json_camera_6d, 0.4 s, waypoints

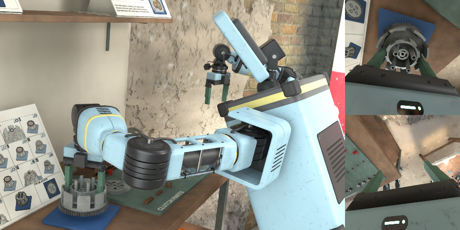R 188 -64 1941, -9 97 24, 67 -12 73, 110. L -247 205 1255, -9 97 24, 97 13 -18, 81. Base. Camera 602, 9 -97 -24
{"right": {"position": [0.188, -0.064, 1.941], "rotation": [-0.737, -0.224, 0.638, 0.670, -0.116, 0.733], "gripper": 0.110}, "left": {"position": [-0.247, 0.205, 1.255], "rotation": [0.210, -0.214, 0.954, 0.974, 0.132, -0.185], "gripper": 0.081}, "base": [0.000, 0.000, 0.000]}

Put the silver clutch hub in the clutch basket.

{"right": {"position": [0.188, -0.064, 1.941], "rotation": [-0.737, -0.224, 0.638, 0.670, -0.116, 0.733], "gripper": 0.110}, "left": {"position": [-0.248, 0.209, 1.256], "rotation": [0.210, -0.214, 0.954, 0.974, 0.130, -0.185], "gripper": 0.071}, "base": [0.000, 0.000, 0.000]}
